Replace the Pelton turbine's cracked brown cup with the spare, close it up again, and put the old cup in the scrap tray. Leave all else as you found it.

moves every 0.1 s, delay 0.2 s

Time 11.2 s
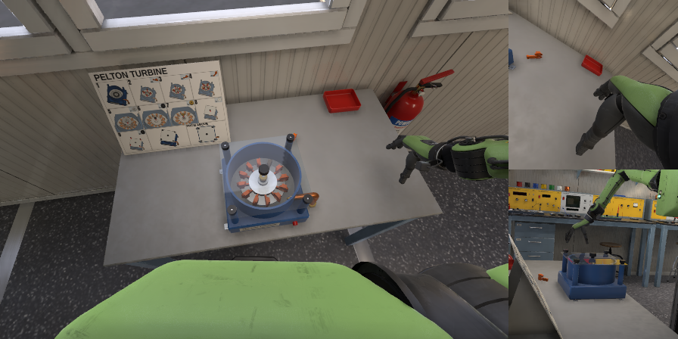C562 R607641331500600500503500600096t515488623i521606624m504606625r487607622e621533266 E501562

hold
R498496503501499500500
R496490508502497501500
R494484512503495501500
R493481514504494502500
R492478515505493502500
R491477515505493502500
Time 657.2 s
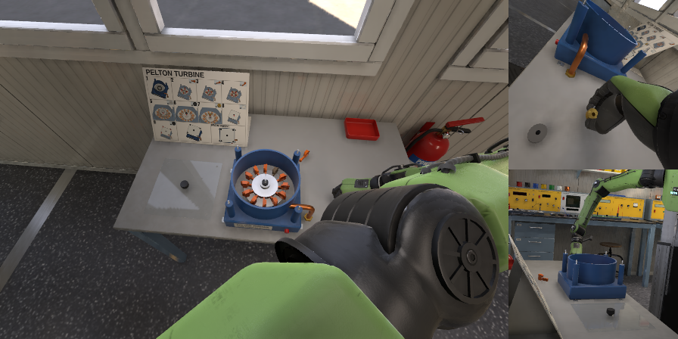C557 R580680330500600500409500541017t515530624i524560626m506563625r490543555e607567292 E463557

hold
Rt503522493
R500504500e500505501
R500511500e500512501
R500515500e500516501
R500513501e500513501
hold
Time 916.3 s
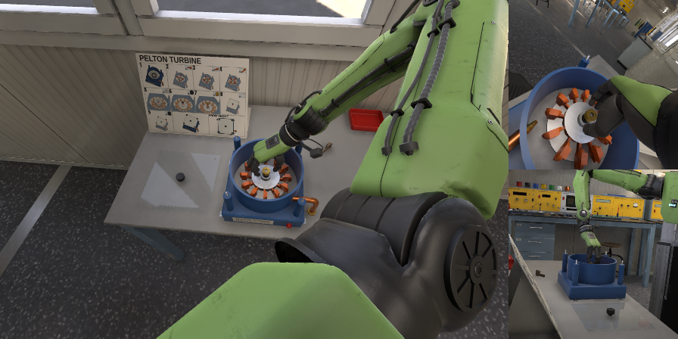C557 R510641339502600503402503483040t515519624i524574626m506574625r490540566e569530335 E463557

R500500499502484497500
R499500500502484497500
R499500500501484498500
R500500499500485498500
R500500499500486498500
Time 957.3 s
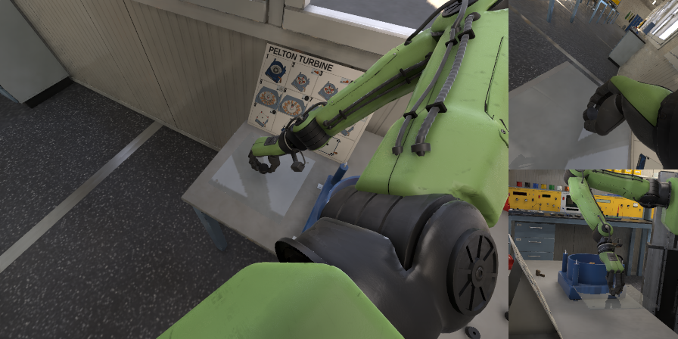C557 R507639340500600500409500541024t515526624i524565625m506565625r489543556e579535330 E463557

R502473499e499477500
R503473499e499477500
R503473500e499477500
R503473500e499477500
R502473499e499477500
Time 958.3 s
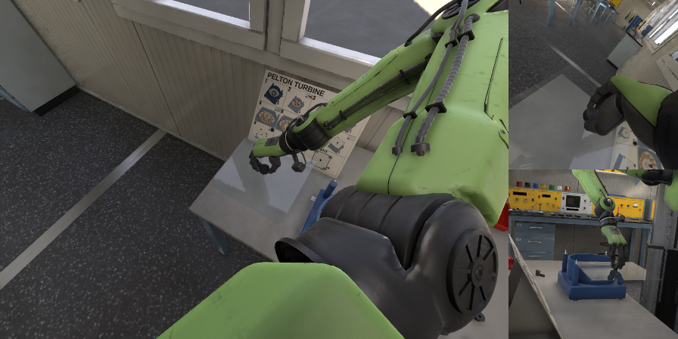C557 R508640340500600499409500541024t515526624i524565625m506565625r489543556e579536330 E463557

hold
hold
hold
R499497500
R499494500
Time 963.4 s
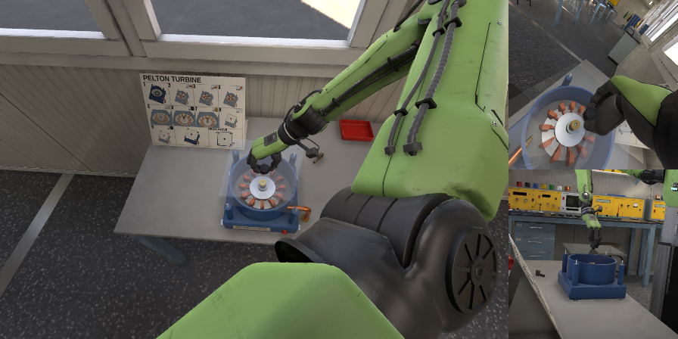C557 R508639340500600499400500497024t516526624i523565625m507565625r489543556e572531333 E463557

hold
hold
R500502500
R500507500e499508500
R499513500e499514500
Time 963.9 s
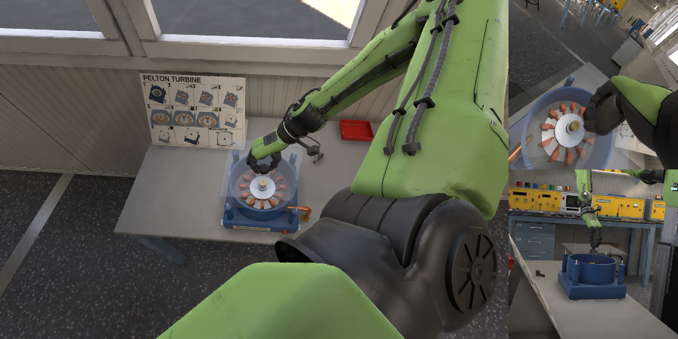C557 R507639340500600499400500493024t516526624i523565625m507565625r489543556e572531334 E463557

R499515500e499515500
R499510500
hold
hold
hold
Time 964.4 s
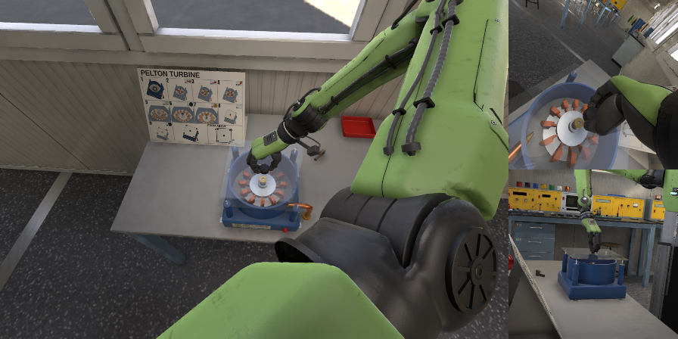C557 R507639340500600499400500494024t516526624i523565625m507565625r489543556e572530333 E463557

hold
Rt501528490i498486495m499486494
R499499500500499500500
R499498500
hold
R499498500500499500500
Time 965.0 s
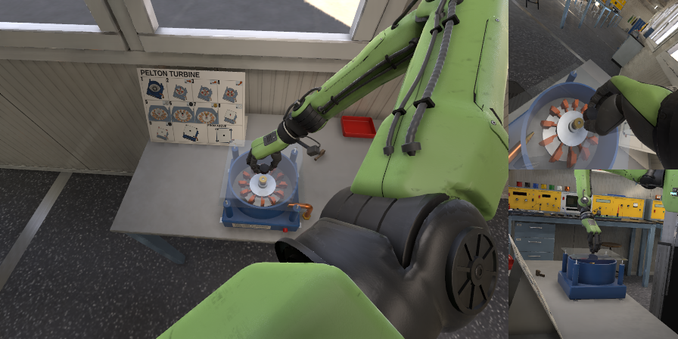C557 R507639340500600499400500493024t515526624i523565625m506565625r489543556e571530334 E463557

hold
hold
hold
hold
hold
hold
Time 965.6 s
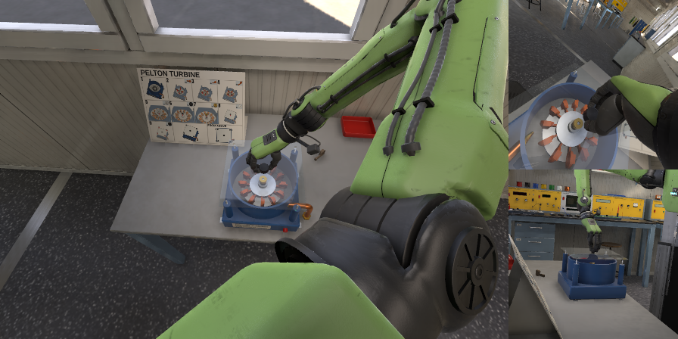C557 R507638340500600499400500492024t515526624i523565625m506565625r489543556e571530334 E463557

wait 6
R499499499501501500500
hold
hold
hold
hold
R500501500
R500505499e499505500
R499507499e499508501
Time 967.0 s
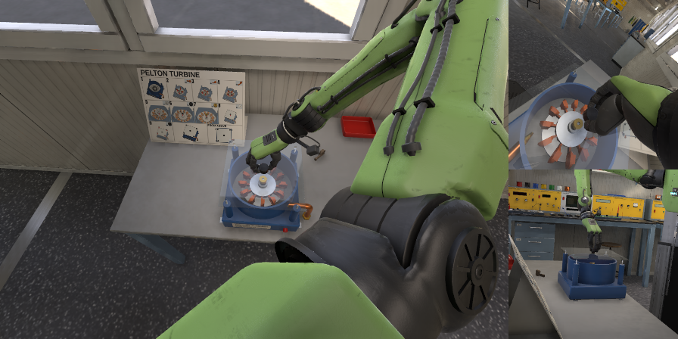C557 R507638340500600500400500493024t515526624i523565625m506565625r489543556e571530334 E463557

R499505500
hold
hold
hold
hold
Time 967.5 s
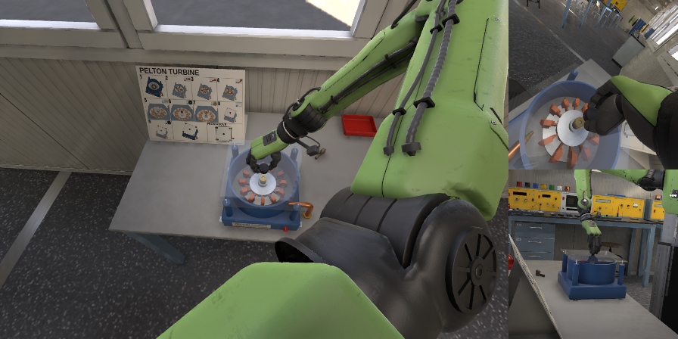C557 R507638340500600500400500493024t515526624i523565625m506565625r489543556e571530334 E463557

R499503500e499503500
R499508500e499508500
R499510500e499511500
R499507500
hold
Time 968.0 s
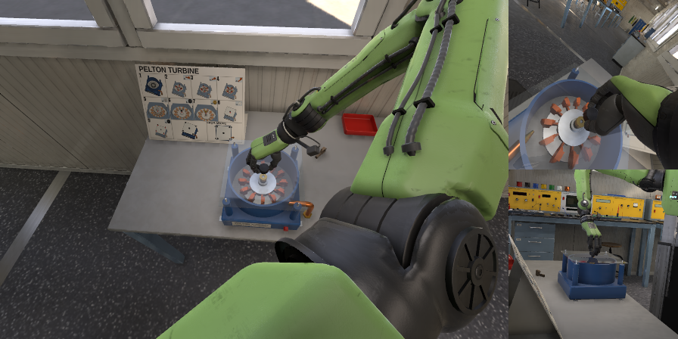C557 R507638340500600500400500493024t515526624i523565625m506565625r489543556e571530334 E463557

hold
hold
R500501499t501521494i499490497m500490496
Rt500507498i500497499m500496499
Rt500499500i500501500m500501500
Rt500498500i500502500m500502500
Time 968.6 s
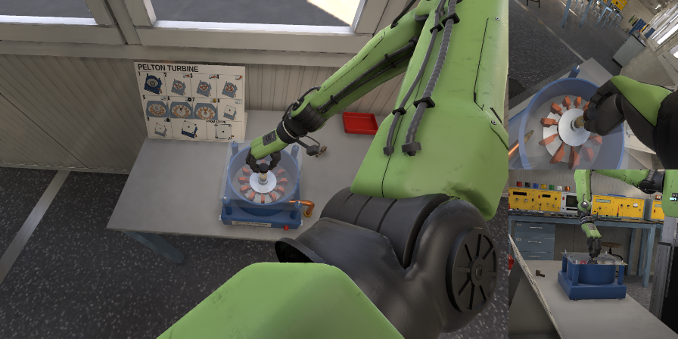C557 R507638340500600500400500493025t515526624i524565625m506565625r489543556e571530334 E463557

Rt500497500i499503500m500503500
R500501500t500497500i500504500m500504500
Rt500490500i500511500m500512500r500498504
Rt500492500m500510500r500499505
Rt500495500r500500506
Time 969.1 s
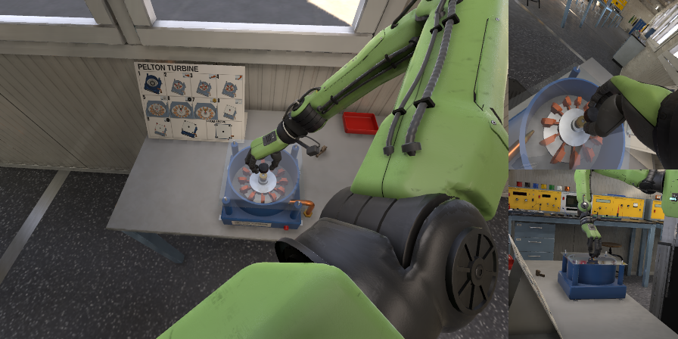C557 R507638340500600500400500493037t515520624i524571625m506572625r489542557e571530334 E463557

Rr501499506
hold
Rr501499503
hold
Rr500500501
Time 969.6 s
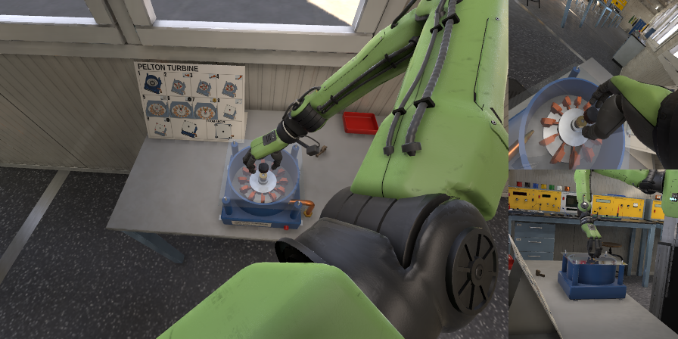C557 R507638340500600500400500493049t515515624i524578625m506578625r490541566e571530334 E463557

hold
R500499500
R500494500e499494500
R500487500e499486500
R500479499e499480500
R500477499e500478500
R501480499e500480500
R501488500
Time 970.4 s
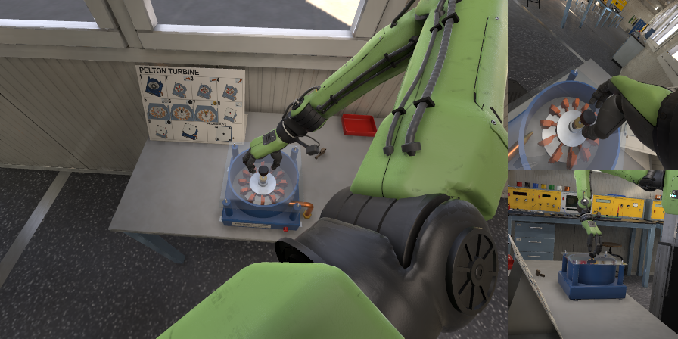C557 R507638340500600500400500493049t515515624i524578625m506578625r490540566e571528334 E463557

R500496500
hold
hold
hold
hold
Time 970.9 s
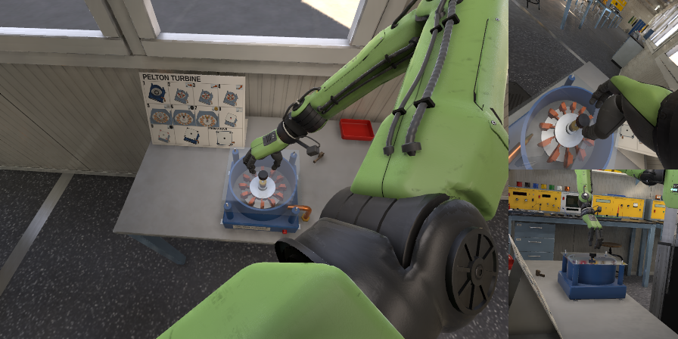C557 R507638340500600500400500493049t515515624i524578625m506578625r490540566e571530334 E463557

B496500500
B485500499
B469500498
R502498497500500500500 B455500496
B447500495
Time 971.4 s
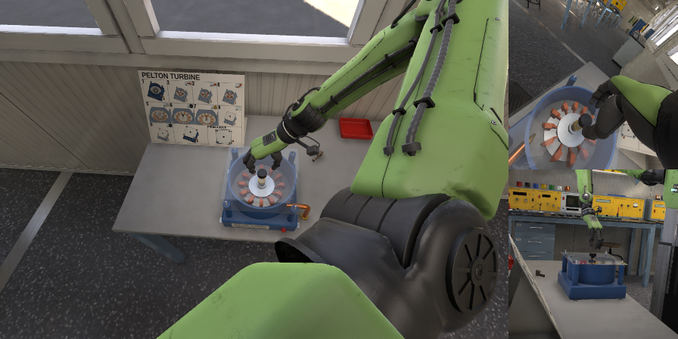C557 R508639339501600500400501493049t515515624i524578625m506578625r490540566e573530332 E463557

B445500495
B450500496
B461500497
B476500498
hold
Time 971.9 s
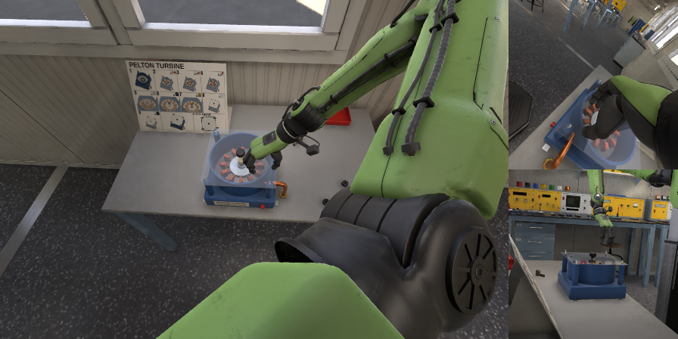C557 R507638340500600500400500493049t515515624i524578625m506578625r490540566e570530335 E463557

hold
hold
hold
hold
hold
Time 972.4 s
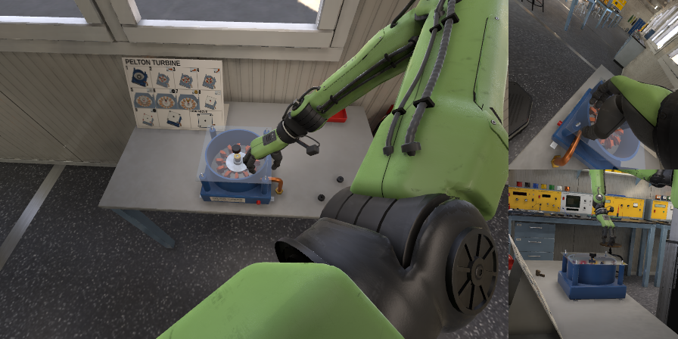C557 R507638339501600500400501493049t515515624i524578625m506578625r490540566e572530333 E463557

hold
hold
R501500502t500503500i500499500m500499500
R502500503499501501500t501512499i500495500m500495499r500500499
R504500506499502503500t500505500i500498500m500498500r499500500
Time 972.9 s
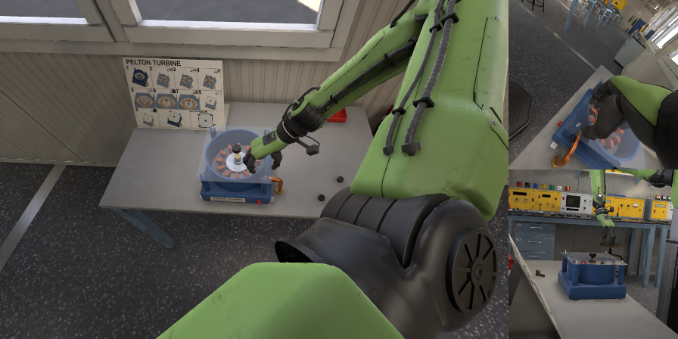C557 R507638340501600500400500493048t515515624i524578625m506578625r490540566e571530334 E463557

R506500510498502504500t501514497i499492499m500492498r500500498
R510500514497503504500t500495500i500501500m500501500r500500501
R514502517497504504500m500502501
R518504517497505504500
R522506515496505504500
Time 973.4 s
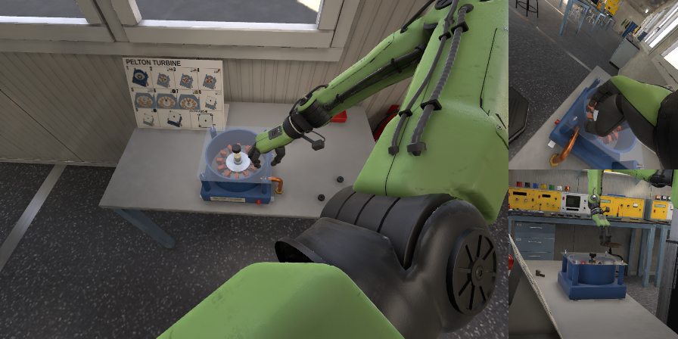C557 R511638346494600496400494498039t516521624i523574625m506575625r490540566e577534331 E463557

R524509513496505503500
R526510511497506503500
R526512509498506502500
R527513507498506501500
R528514505498506500500
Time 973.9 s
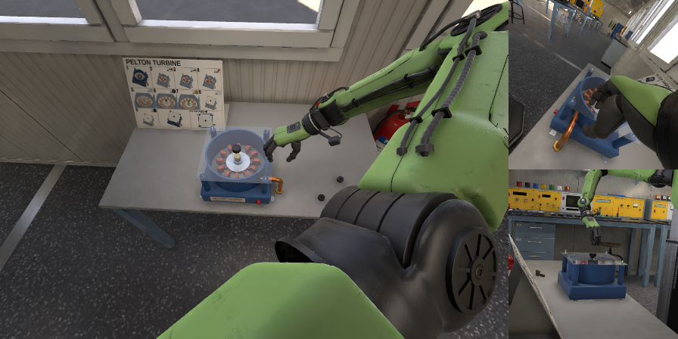C557 R524643352487599491401487508043t515518624i523576625m506576625r490540566e585542326 E463557

R528515503498507499500
R528515501498507499500
R529515500499506499500
R529516498499506499500
R528517497499507498500
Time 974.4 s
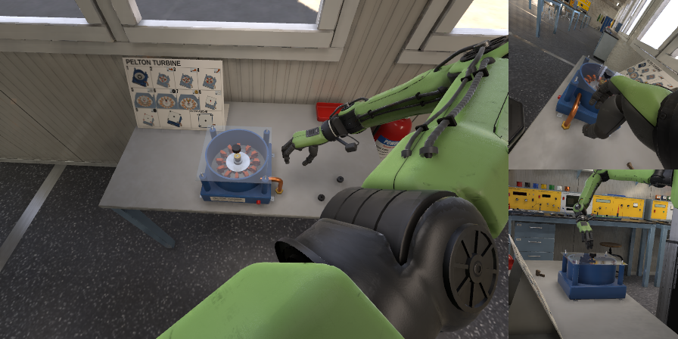C557 R539651353486598489403488520043t515518624i523576625m506576625r490540566e592549320 E463557

R528517496500507497500
R529517495500507497500
R528517494500507497500
R528517493500508497500
R528517492501508497500
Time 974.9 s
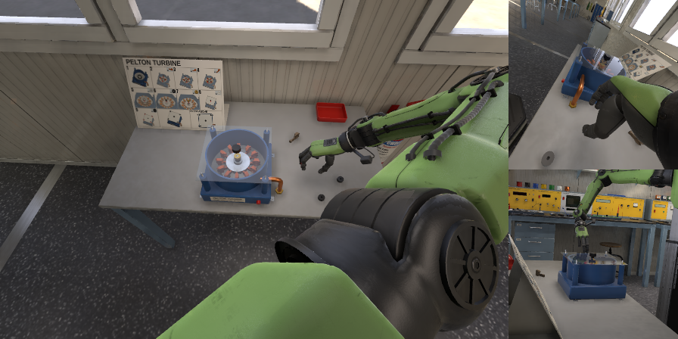C557 R552659352488599490405491531043t515518624i523576625m506576625r490540566e596554315 E463557

R528517491501508497500
R528518490501508496500
R527518489502509496500
R526518489502509496500
R526519488502509496500
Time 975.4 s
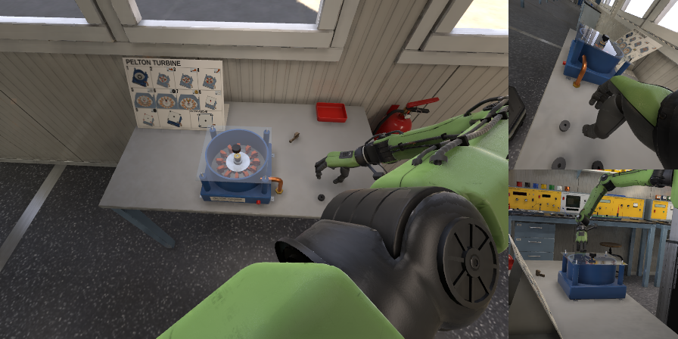C557 R569670347492599493411496546043t515518624i523576625m506576625r490540566e603561304 E463557

R524520487502510496500
R521520487502510496500
R516517488502509497500
R512515490502508497500
R507512493502506498500
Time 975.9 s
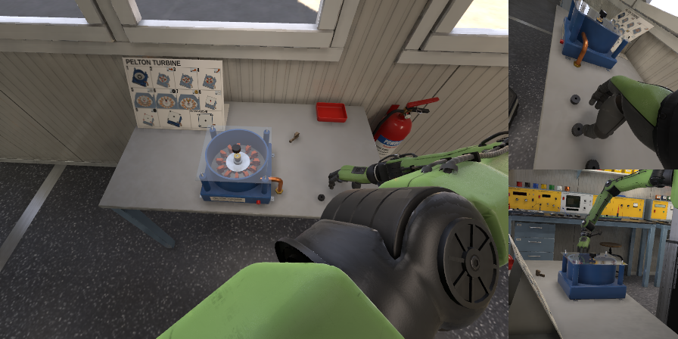C557 R580679341498600497420500560043t515518624i523576625m506576625r490540566e606567295 E463557

R504508495502504499500
R502504497501502499500
hold
hold
hold
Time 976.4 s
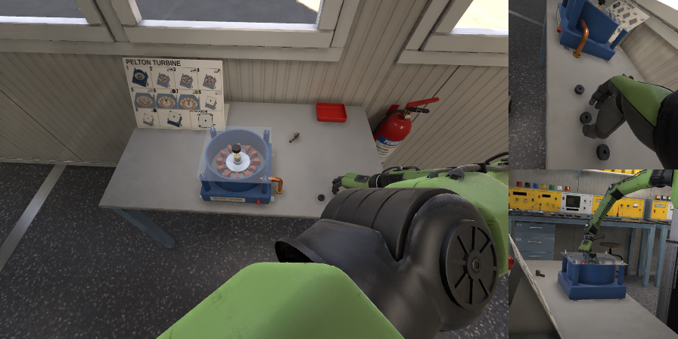C557 R583683338500600500425500566043t515518624i524576625m506576625r490540566e607572288 E463557

R499502500
R500508500e500508500
R500514500e500514500
R500515500e500515500
R500509500
hold
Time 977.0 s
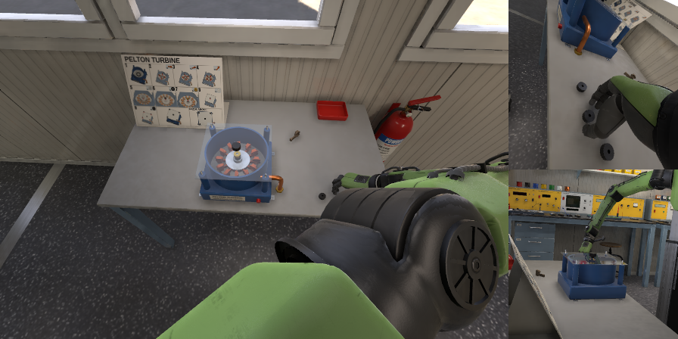C557 R583683338500600500425500566043t515518624i523576625m506576625r490540566e607572288 E463557

hold
hold
hold
Rt500501501i500499501m500498500
Rt500505501i500496501m500495500
R499500500i500495500m500495500
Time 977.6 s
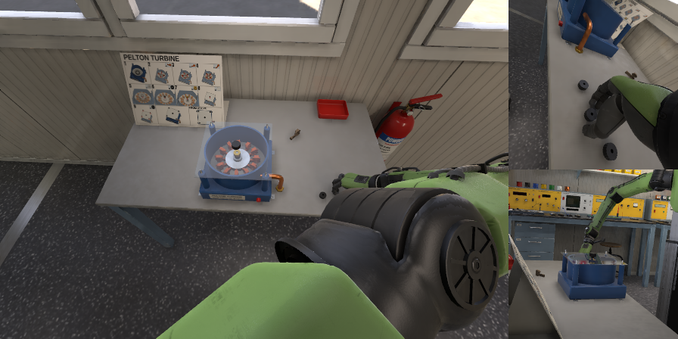C557 R583684338500600500425500566043t515518624i524576625m506576625r490540566e607573288 E463557

Rt500506500i500493500m500495500
Rt500506500i500493500m500495500
Ri500494500m500495500
Rt500505500i500493500m500495500
Rt499505500i500493500m500495500
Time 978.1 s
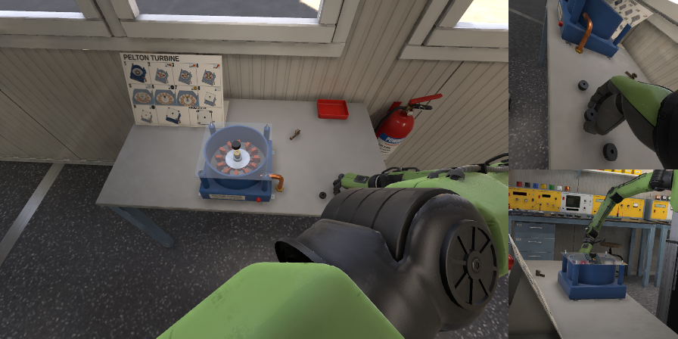C557 R583684338500600500425500566026t516526625i524566626m506567625r490540566e607573288 E463557

Rt499506500i500496500m500495500
Rt500501499i500499499m500495500
Rm500494500
Rt501510497i499492498m500497498r500500499
Rt501520495i499489497m500495497r500500497
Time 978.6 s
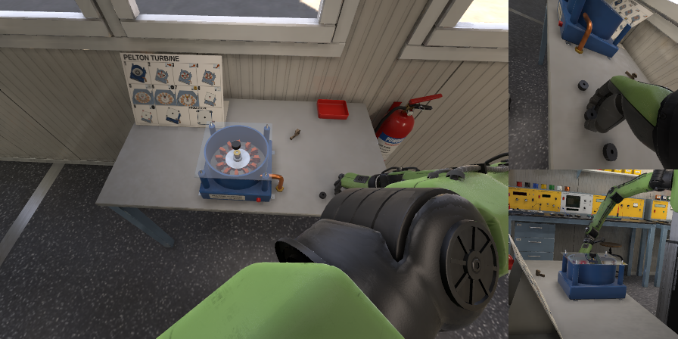C557 R583684338500600500425500566021t515527625i524563626m506561626r490540566e607573288 E463557

Rt501521495
Ri498490497m500494497r500500497
Ri497489497m500492497r500500497
R500497500t503519494m500492496
R500491500r500500497e500491501
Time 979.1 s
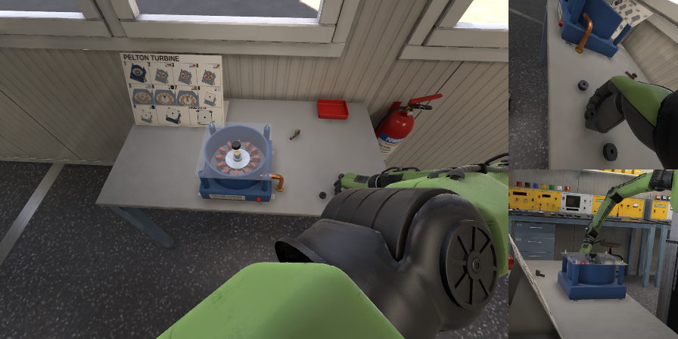C557 R583684338500600500425500566017t514530625i525562626m506562625r490541563e607573288 E463557

R500485500i498488496e500485501
R500485500t502520494m499492497r500501497e500485500
R500491499i498487496r500501497
Rt502521494
Rt503521493m500491496r500501498
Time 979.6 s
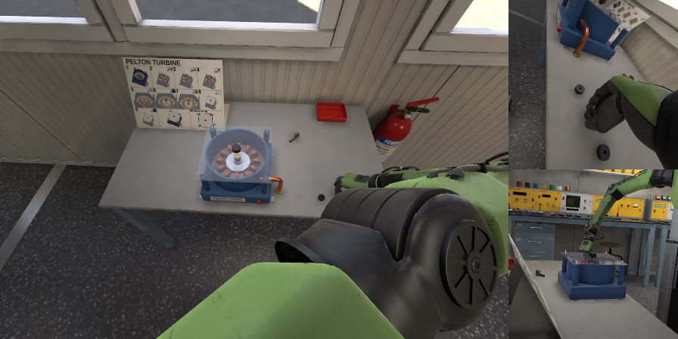C557 R583683338500600500425500566017t514530625i525562626m506562625r490541558e607572288 E463557

Rt503522493
Ri497487495r500501499
hold
R497498501t503523492i497486495
R494496503499498500500m499490496
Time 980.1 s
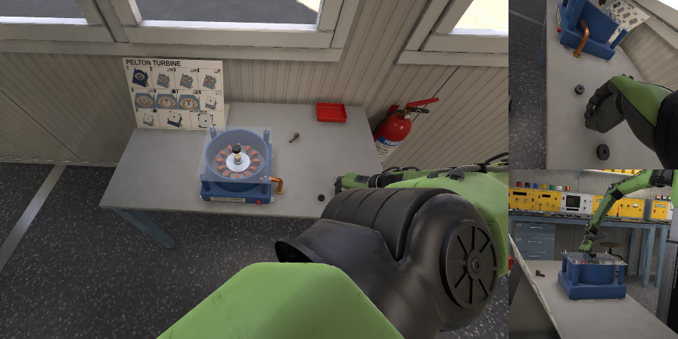C557 R583683338500600500425500566017t514530625i525561626m506561625r490543556e607572288 E463557

R490493506499496500500t503524492
R486490508499495500500
R481488511498495500500
R478486514498495500500
R476485515499495501500
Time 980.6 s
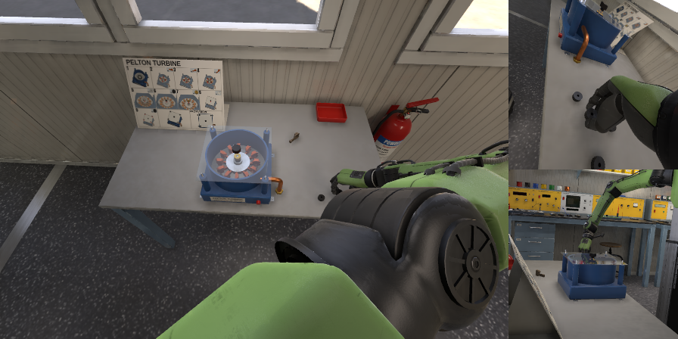C557 R577679341500600498421501561016t514530625i525561626m505561625r490543556e606568294 E463557

R476485515500495501500
R476485515501495501500
R477485516501496501500
R478485516501497501500
R478485516502497501500
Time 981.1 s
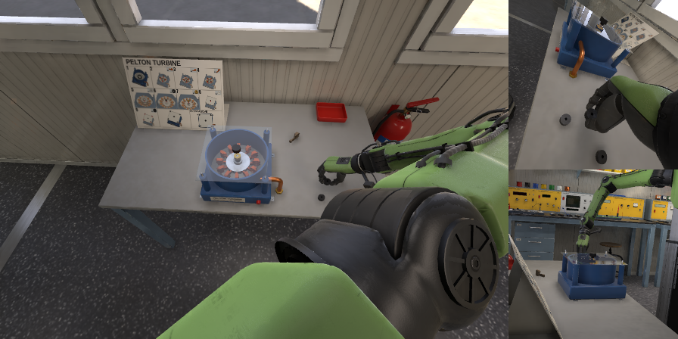C557 R565671350499600498416501554016t514530625i525561626m505561625r490543556e602562305 E463557

R478485515502497501500
R479485514502497501500
R479485513501498502500
R480486513501498502500
R480486512502498501500
